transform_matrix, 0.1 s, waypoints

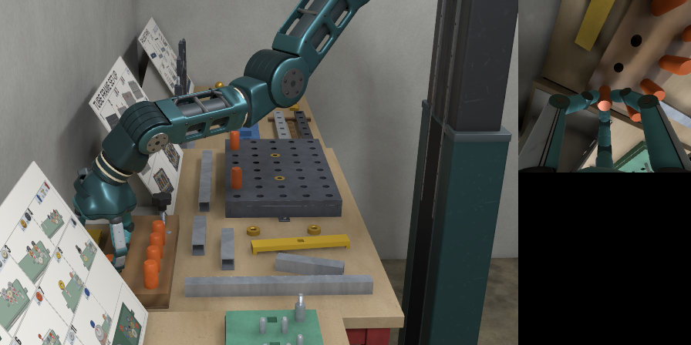R 550 307 38, 0 0 -100, -100 -2 0, 18, tips 0 -17 152, 15 9 151, -15 9 152. Base. Camera 348 1307 599, -4 -93 -37, -100 4 1
matrix: 0.016 -1.000 0.001 0.550 -1.000 -0.016 -0.003 0.307 0.003 -0.001 -1.000 0.038; gripper: 0.018; thumb: 0.000 -0.017 0.152; index: 0.015 0.009 0.151; middle: -0.015 0.009 0.152
base: 0.000 0.000 0.000

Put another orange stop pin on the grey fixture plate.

matrix: 0.008 -1.000 0.004 0.534 -1.000 -0.008 -0.001 0.282 0.001 -0.004 -1.000 0.095; gripper: 0.003; thumb: 0.000 -0.004 0.145; index: -0.001 0.000 0.142; middle: 0.002 -0.001 0.142
base: 0.000 0.000 0.001
